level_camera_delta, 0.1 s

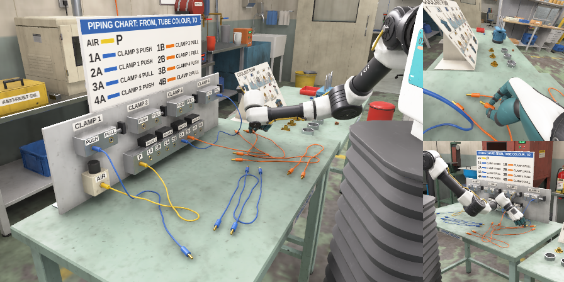R 184 489 1308, -27 88 38, 82 0 57, 1, tips 16 34 124, 16 57 125, 7 44 66, -10 42 59, -21 41 53. Base. Camera 528, 0 38 92, 100 -1 0

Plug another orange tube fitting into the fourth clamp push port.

R501501519500488500499t501504499i501495499m500500500r500500500l500500500 B500500500
